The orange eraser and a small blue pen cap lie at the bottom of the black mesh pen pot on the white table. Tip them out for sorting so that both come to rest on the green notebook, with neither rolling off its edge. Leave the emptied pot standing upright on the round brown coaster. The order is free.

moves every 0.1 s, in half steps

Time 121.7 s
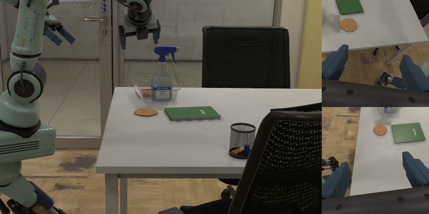C517 R484554606496566575597485519094e414505575 L410568689573562472470492405094e307510667

hold
R511502501500504500500
R529504505501510498500
R552508507504520497500
R573512511504530497500
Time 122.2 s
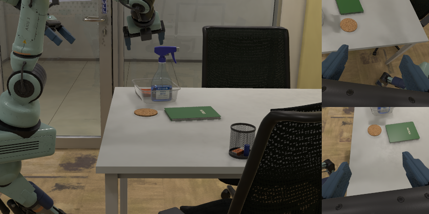C517 R490555607502565576598484511094e416506575 L410568689573562472470492405094e307510667

R582514510504540495500
R579514511504544495500
R571514510504546495500
R564516506504546495500
R559516506504546495500
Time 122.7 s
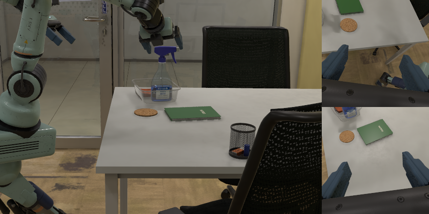C517 R507559609529562573596481478094e418506576 L410568689573562472470492405094e307510667

R553516506504544495500
R549514504503544495500
R546514502503546495500
R544516501503546495500
R539516501504546495500
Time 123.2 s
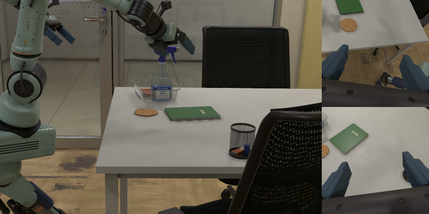C517 R518562610554559560582479446094e415505576 L410568689573562472470492405094e307510667

R538516500503546495500
R536518500503546495500
R534518499503544495500
R534518499503544495500
R532518498503544495500
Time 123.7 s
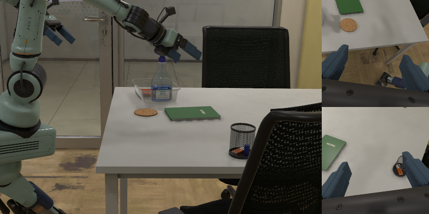C517 R526566610574555538557478421094e414505577 L410568689573562472470492405094e307510667

R530518497503546495500
R528520498503546495500
R529520496501546494500
R529522496501544494500e535506519
R527522495501544494500
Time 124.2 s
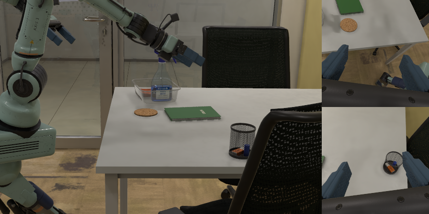C517 R532571610585551511525478406094e419506580 L410568689573562472470492405094e307510667

R524524496501544494500
R523526498501544494500
R523528498502546492500
R524528496502546492500
R524532496503544490500
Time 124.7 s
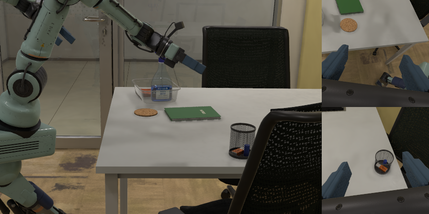C517 R538577609586547481490479403094e432510583 L410568689573562472470492405094e307509667

R526536497503544490500
R528546498503544488500
R530556499502544487500
R533572500503538484500
R535590501507534481500
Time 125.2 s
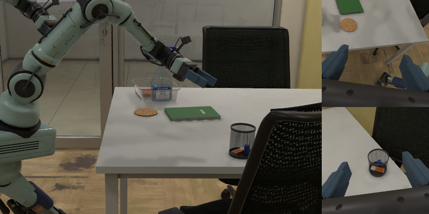C517 R545589609580540455458484411094e452523589 L410568690573562472470492405094e307509667

R536606500510528480500
R534616499511524481500
R529614494512522484500
R523604489511524486500
R517580488509522491500
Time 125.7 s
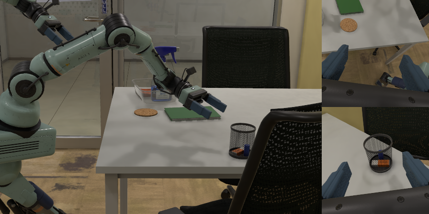C517 R551614607574534442439498421094e468544597 L410568689573562472470492405094e307509667

R512558488504514495500
R508532493
R503516495500502500500
hold
hold
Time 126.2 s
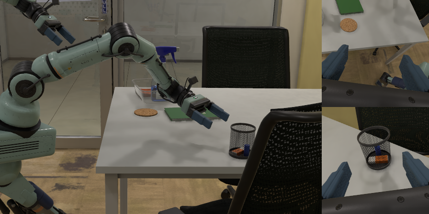C517 R553620606572534440436500423094e472552599 L410568689573562472470492405094e307509667

hold
R511510492
R525522481
R545538462
R562548450e520556481
R569552440
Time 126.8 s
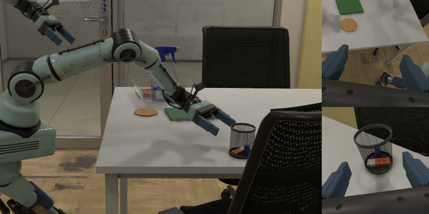C517 R560625601572534439436500424094e474558598 L410568690573562472470492405094e307510667

R569548440
R561536447
R551526458
R536516471
R522510482
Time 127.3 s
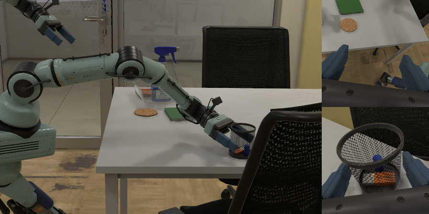C517 R573633590572534439435500424094e478570595 L410568689573562472470492405094e307510667

hold
R504502497
hold
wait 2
R500500500500500500480
hold
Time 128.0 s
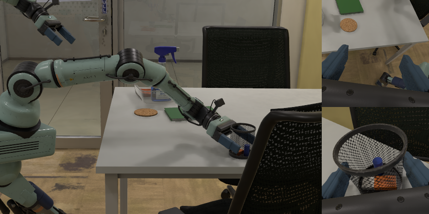C517 R574634589572534440436500423094e478571595 L410568689573562472470492405094e307510667

hold
hold
hold
hold
R500484500500500500490
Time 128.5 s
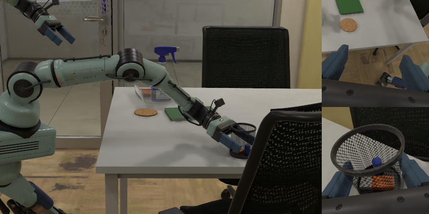C517 R574634589572534440436500423082e478571595 L410568689573562472470492405094e307510667

R500468500
R500448500
R500444500
R500456500
hold
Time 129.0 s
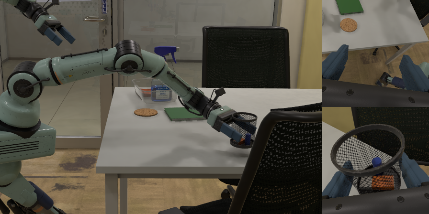C517 R574624589572534440436500423082e476564594 L410568689573562472470492405094e307510667

hold
hold
R498498508
R493498519500498500500
R488496539500492500500
R485496555500484500500
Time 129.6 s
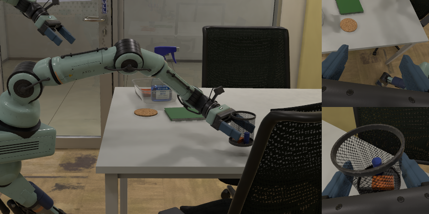C517 R573624592573534441437500422082e476563594 L410568689573562472470492405094e307510667

R481496571499474502500
R479498581499464502500
R478498583499460502500
R478500583499458502500
R478500583499458502500
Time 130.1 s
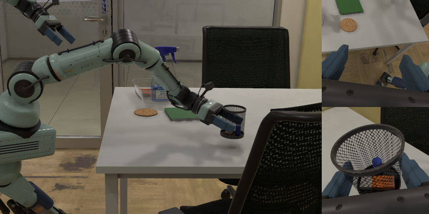C517 R568623609585535461459499409082e474555595 L410568689573562472470492405094e307510667

R478500583499458502500
R479500581499458502500
R477500580499458502500
R478500578499458502500
R475500579499458502500
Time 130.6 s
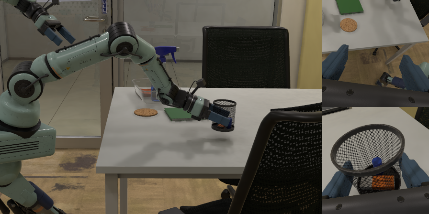C517 R563623627593536491491498400082e471550594 L410568689573562472470492405094e307510667

R475500579499456502500
R475500579499456502500
R475500579499458502500
R473502578499458502500
R472502580499458502500
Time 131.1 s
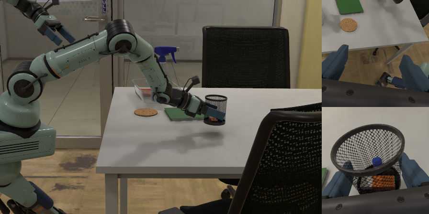C517 R557624645590537521524497403082e471548592 L410568689573562472470492405094e307510667

R472502582497458501500
R469504583499458502500
R469504583499458502500
R469502583499458502500
R468502585499460502500
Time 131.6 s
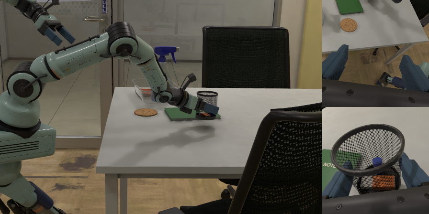C517 R550624664578539549554496416082e472551591 L410568689573562472470492405094e307510667

R469504578499464502500
R472504571500470500500
R479502552500478500500
R487500536500486500500
R493500519500492500500
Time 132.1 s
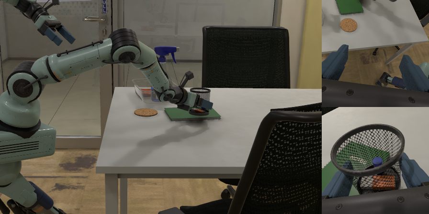C517 R545625678566539564571496429082e474555592 L410568689573562472470492405094e307510667

hold
hold
hold
R500496496495496502500
R501496494488490503500
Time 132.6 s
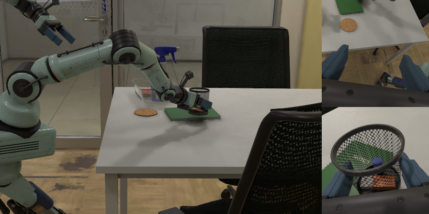C517 R544625679564541565573496432082e474556592 L410568690573562472470492405094e307510667

R503494488476484504500
R504496487468478507500
R505494485464476505500
R508496484462476504500
R507498486463476502500
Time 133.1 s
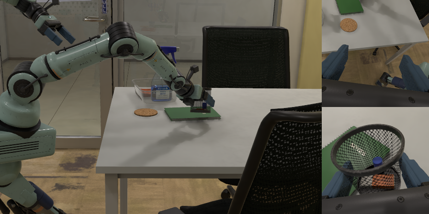C517 R546624676551559563584483448082e472550593 L410568689573562472470492405094e307510667

R509500486463474502500
R511502487462474500500
R512502488463474498500
R512504493461476497500
R514504494462476495500
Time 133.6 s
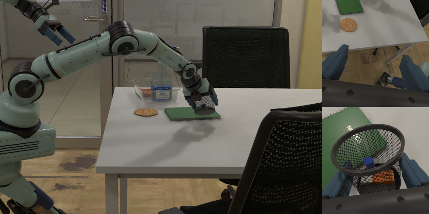C517 R548625673540575552591470473082e471550599 L410568689573562472470492405094e307510667

R515504496463476493500
R515504496464476492500
R514506498464476492500
R513504500465474490500
R513506502466474488500
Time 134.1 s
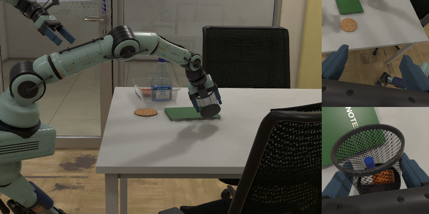C517 R551626673537585537592460501082e471555608 L410568690573562472470492405094e307510667

R513504504465474485500
R513506504465476485500
R514506507466476483500
R514506509468476483500
R511506510468476480500
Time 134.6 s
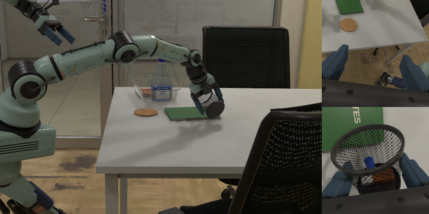C517 R554628674542588522583453530082e470561617 L410568689573562472470492405094e307510667

R507508512468474480500
R506508514468476478500
R506510514471476477500e492508525
R506508514472478475500e490502524
R502506514470482474500e487498527
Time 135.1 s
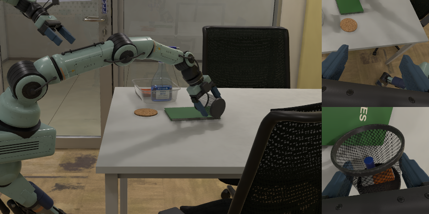C517 R556630677555583510566450555082e468563624 L410568689573562472470492405094e307510667

R498504514470486474500e482492533
R496500513474490476500e479490534
R496496509479492479500e478490532
R497494507482494482500e481494526
R496492505485498484500
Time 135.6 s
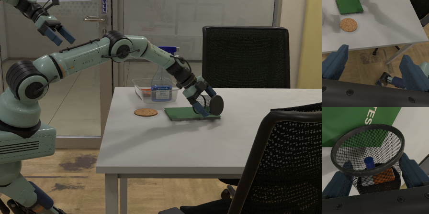C517 R555630679568574500553451569082e464561631 L410568689573562472470492405094e307510667

R496490505486500487500
R496494505490500489500
R496494503490500489500
R496494503490500489500
R496494505489500490500
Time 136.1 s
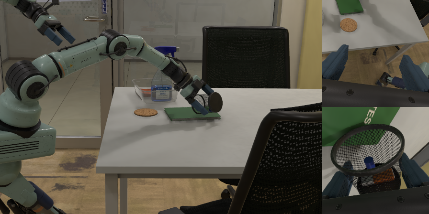C517 R554628680574567494549452573082e461561635 L410568689573562472470492405094e307510667

R496494505489500490500
R496494505491500491500
R496492503491500491500
R496494503491500491500
R496494505490500489500
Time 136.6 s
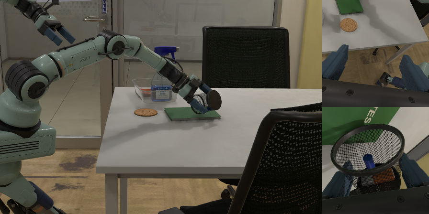C517 R554627681579561490545454577082e458561639 L410568689573562472470492405094e307510667

R496494505490500489500
R496494505490500489500
R496492505491500491500
R496494505491500491500
R495496506493500492500
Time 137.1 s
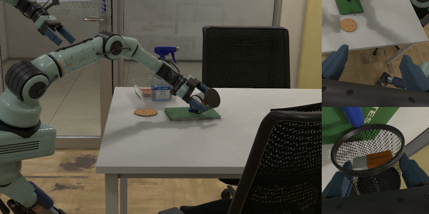C517 R552626682583553486542456580082e456562642 L410568689573562472470492405094e307510667

R496498503493500492500
hold
hold
hold
R499498502
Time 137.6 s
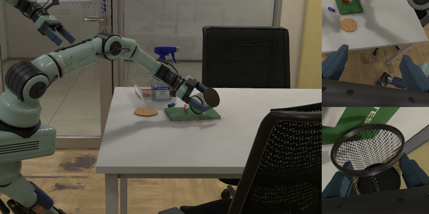C517 R552626682585551484540457581082e455563644 L410568689573562472470492405094e307510667

hold
hold
hold
hold
hold
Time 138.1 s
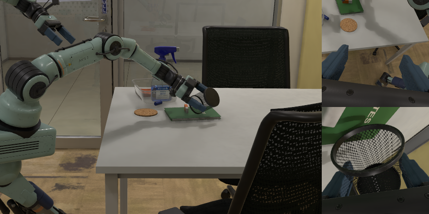C517 R552626683585551484540457581082e455563644 L410568689573562472470492405094e307510667

hold
R503492495 L512504508500496500460
R506484492501500503500 L528510516501488498460
R508476493509494509500 L556522527502480501460
R504474495516488517500 L581536535502472501467
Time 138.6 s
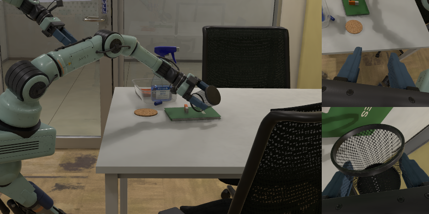C517 R553623682583554487540456580082e455561642 L416571693575563478478493403034e310509669

R497474501522482524500 L601552540501468503500
R493476505525480527500 L609562537501468503500
R486480511526478528500 L610570533503470504500
R484482510526478528500 L610574529503470504500
R480486513526478528500 L607578527503470504500
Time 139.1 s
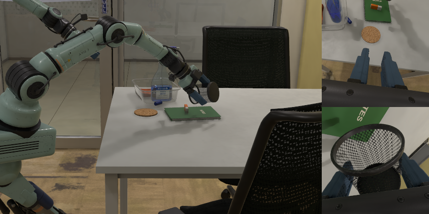C517 R551618683570570512537449578082e459549630 L440585701576565497501493400025e331509681

R478486514526478528500 L606580524503472504500
R474490516526480528500 L604584524503472504500
R473488518526480528500 L602584523504470502500
R471492519526478528500 L600586524506468501500
R469492518526478528500 L597586525507468499500e621564521
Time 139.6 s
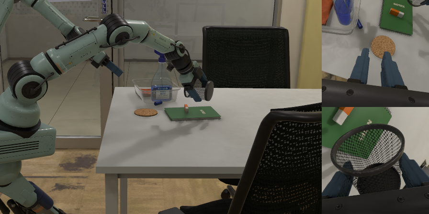C517 R545616687550578537537442573082e465546616 L463605707573567515524496403025e358518690

R465494517527478526500 L596586526508466497500e618572513
R463494518526478528500 L591586528507464495500e615578506
R460498518526478528500 L583582531508462493500e608584501
R456498521526478528500 L576578532509462491500e601586493
R452502521526478528500 L568574535510462489500e591588486
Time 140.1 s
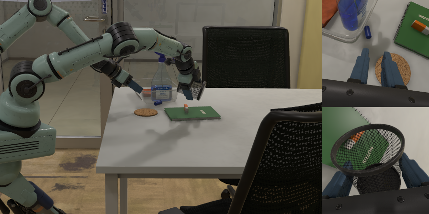C517 R536615691525577559538436567082e471551604 L482623713568562539549500413025e383535692

R450502520526480528500 L560568538511460487500
R446508520526480528500 L549558537509462486500
R444510520525480526500 L538546532508468488500
R450512516519484520500 L525532526506476492500
R462508510514490513500 L515520516505484494500
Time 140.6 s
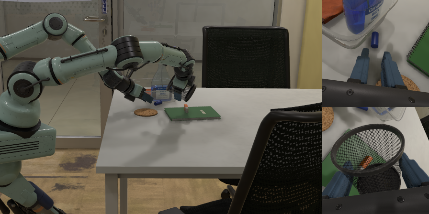C517 R524616695502567574542432561082e475560597 L491635721561554558569500428025e398553688

R478504505507494508500 L507508508
R490502502
hold
hold
L508504506501506498500
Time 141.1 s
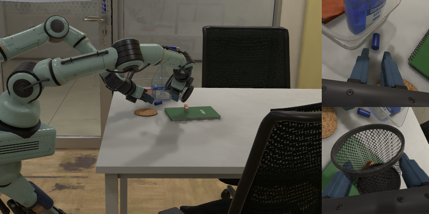C517 R523617696499566575542432560082e476562596 L492635721560553560571500429025e400555687

L514510511502514496500
L520516519504518497500
L523516522504518497500
L524514520504514497500
L521514517501510498500
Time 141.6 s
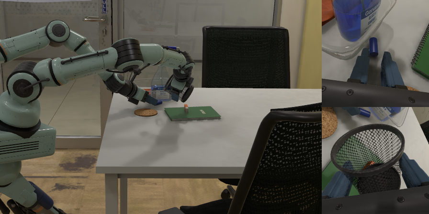C517 R523617696499566575542432560082e476562596 L496639725568550554562500421025e399560691

L516510512
L513506511
L512502508
L513500506
L513498504
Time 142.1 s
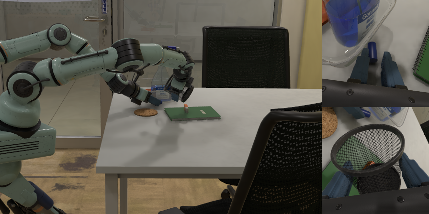C517 R523617696499566575542432560082e476562596 L499639727569550552561500421025e400563691

L514500502
L514500502
L510502503
L506500501
hold
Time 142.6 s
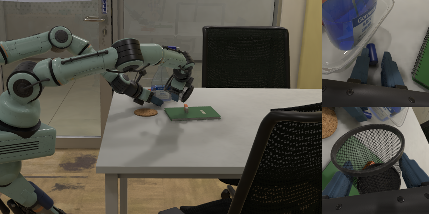C517 R523617696499566575542432560082e476562596 L502640728569550552561500421025e402565690

hold
hold
hold
hold
L503500504500486500500
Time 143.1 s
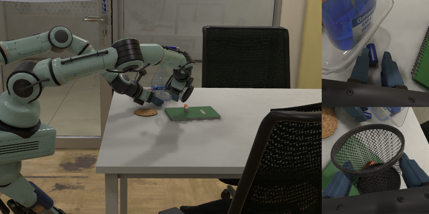C517 R523617696499566575542432560082e476562596 L502640728569550553561500421025e402565690

L505500504500472500500
L506500501500464500500
L504500502500464500500
L502500501500474500500
hold
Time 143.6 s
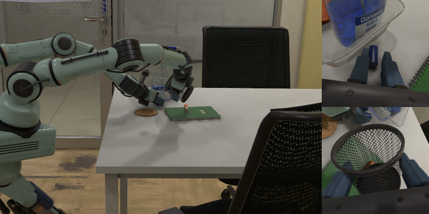C517 R523617696499566575542432560082e476562596 L503640728555550567578500437025e407571682

hold
hold
hold
L500500500500500500488
hold
hold
